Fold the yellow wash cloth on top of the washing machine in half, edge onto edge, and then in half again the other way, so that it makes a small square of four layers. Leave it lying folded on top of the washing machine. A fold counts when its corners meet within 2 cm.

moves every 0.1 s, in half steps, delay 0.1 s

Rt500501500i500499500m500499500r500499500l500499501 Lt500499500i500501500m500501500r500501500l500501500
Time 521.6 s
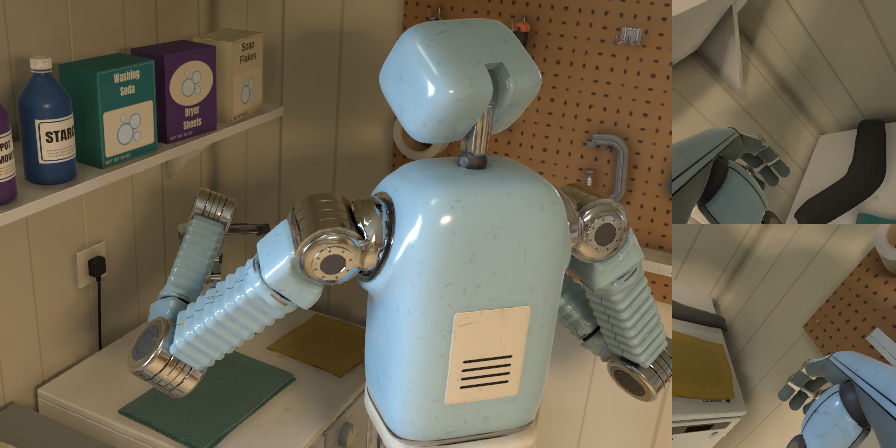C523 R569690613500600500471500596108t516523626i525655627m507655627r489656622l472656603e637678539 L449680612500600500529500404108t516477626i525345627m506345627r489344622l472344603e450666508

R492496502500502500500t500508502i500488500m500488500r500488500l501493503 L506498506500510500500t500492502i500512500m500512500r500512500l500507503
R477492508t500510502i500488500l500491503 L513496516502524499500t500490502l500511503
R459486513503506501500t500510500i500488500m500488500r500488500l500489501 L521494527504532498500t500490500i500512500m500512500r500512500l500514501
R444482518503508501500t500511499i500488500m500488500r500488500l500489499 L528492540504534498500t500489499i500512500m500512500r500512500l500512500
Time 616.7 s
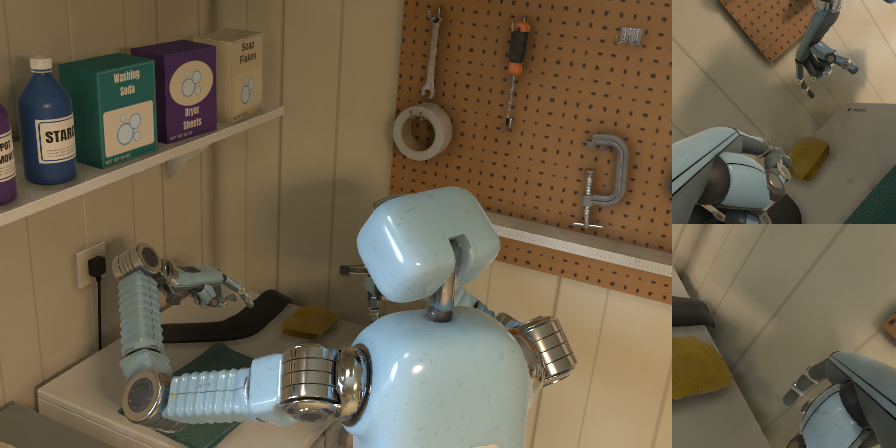C523 R532720657500600493496507600073t516523627i516655628m507569581r491563572l480561563e597710607 L449716631507599508433511427000t535381586i532333627m506438569r491441562l479443557e439707540

Lt500502503i500501500m500500501
Lt498516520i498503500m500498512r500501505l501500501
Lt493545538i496504499m500476544r499494530l503505516
Lt487580537i494505499m500441557r497456560l500483551
Lt484578521i495508500m501420542r494414554l495436559
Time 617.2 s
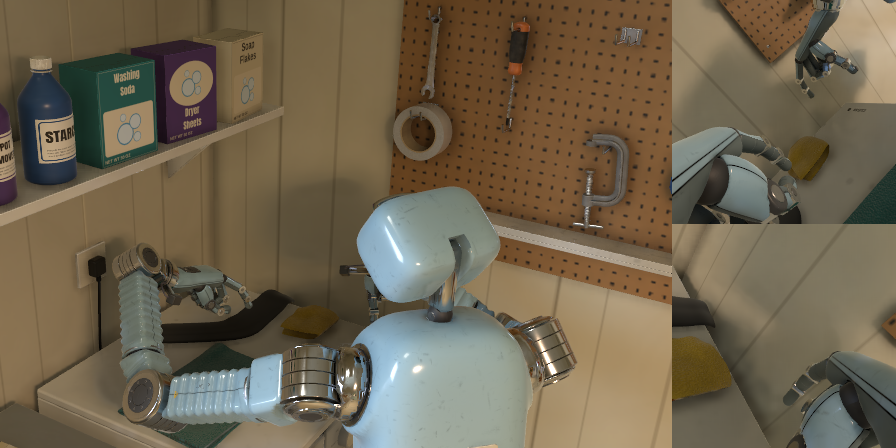C523 R532720657500600493496507600073t516523627i516655628m507569581r491563572l480561563e597710607 L449716631507599508433511427008t531408615i529337627m505428600r490441582l480447567e439707540

Lt488548505r499412527l491400526
Lt493525497m500469500l496425498
Lm500482497r502478494l497466487
Lr501493497l500489492
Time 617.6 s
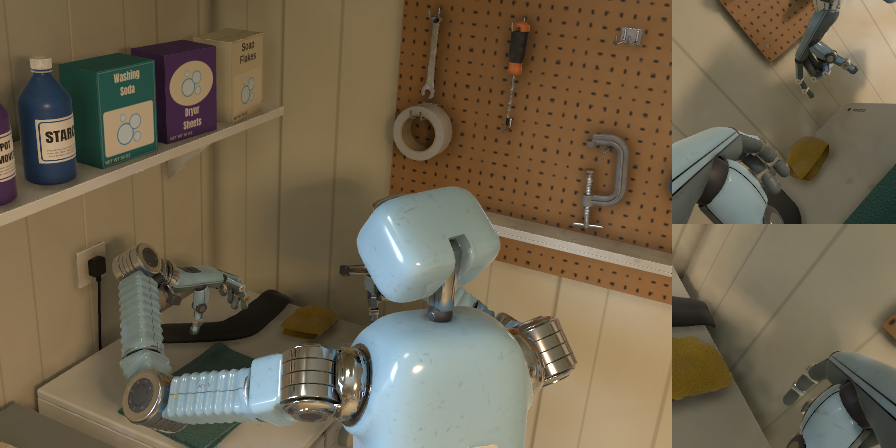C523 R532720657500600493496507600073t516523627i516655628m507569581r491563572l480561563e597710607 L450716631507599508433511427108t517474627i525345628m506355629r488349624l473353609e439707540

hold
hold
hold
Ll500499500
hold
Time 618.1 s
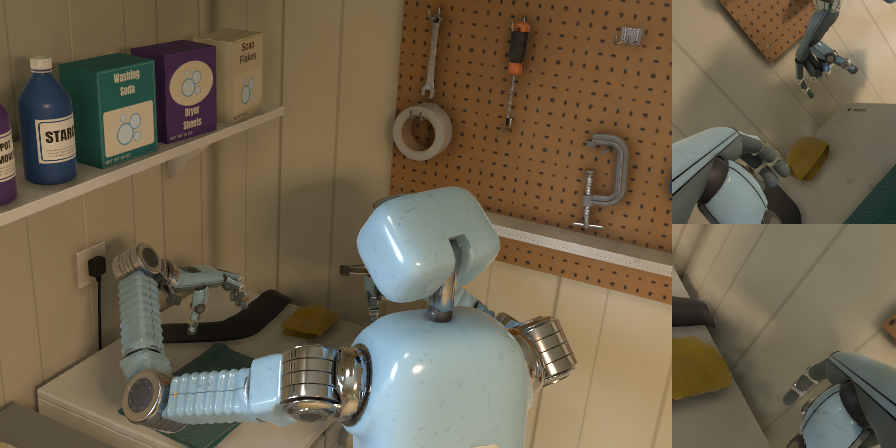C523 R532720657500600493496507600073t516523627i516655628m507569581r491563572l480561563e597710607 L450716631507599508433511427108t516477627i525345628m506345627r489344622l472346603e439707540

Ll500499500
hold
hold
hold
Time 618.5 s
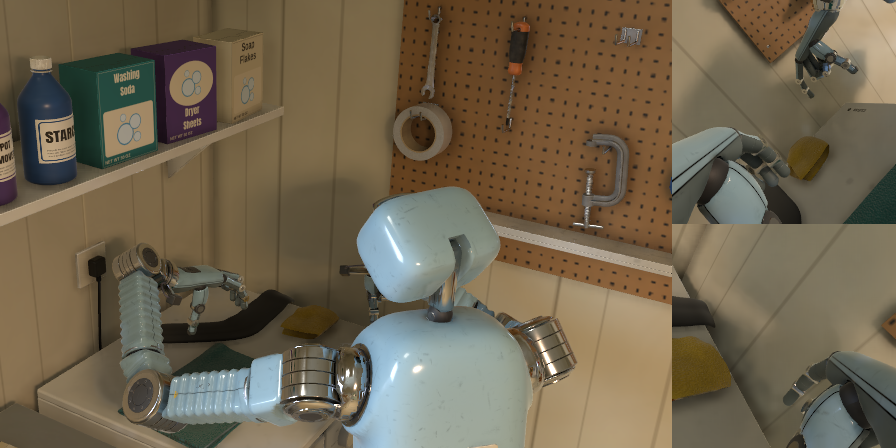C523 R532720657500600493496507600073t516523627i516655628m507569581r491563572l480561563e597710607 L449716631507599508433511427108t516477627i525345628m506345627r489344622l472345604e439707540

hold
hold
hold
hold
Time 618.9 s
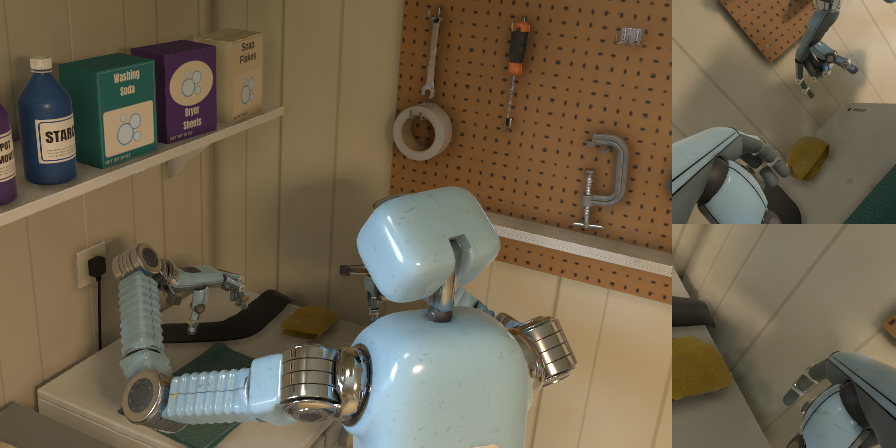C523 R532720657500600493496507600073t516523627i516655628m507569581r491563572l480561563e597710607 L449716631507599508433511427108t516477627i525345628m506345627r489344622l472345604e439707540

hold
hold
hold
hold
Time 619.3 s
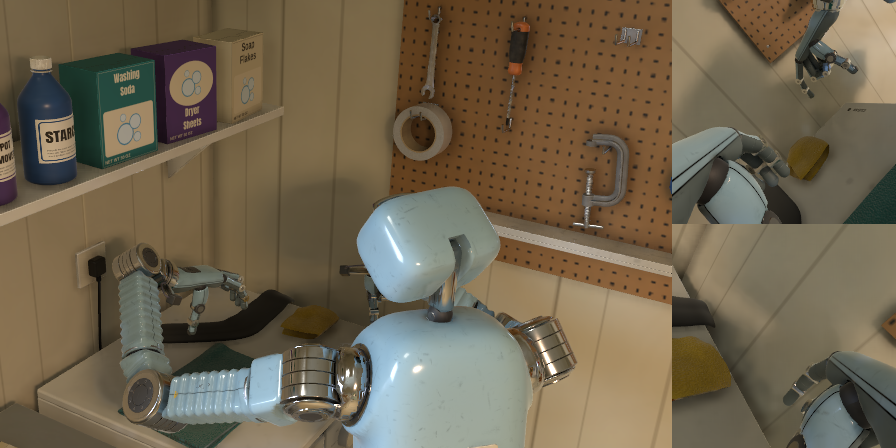C523 R532720657500600493496507600073t516523627i516655628m507569581r491563572l480561563e597710607 L449716631507599508433511427108t516477627i525345628m506345627r489344622l472345604e439707540

done
